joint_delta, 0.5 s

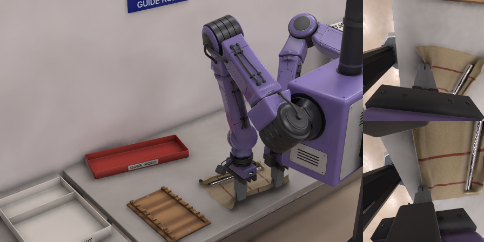R joints 106 4 50 126 -85 -58 59, 258 -11 828, 1 0 -100, 97 -24 1, 2. L joints 130 -5 23 134 -97 -16 20, 295 126 828, 0 0 -100, 97 -23 0, 2. Torso joints 782. Base. Camera -582 1209 1815, 64 -61 -46, -70 -72 -2

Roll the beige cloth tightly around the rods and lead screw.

R533544523506563480439498 L536559523494725450278504 B500500500
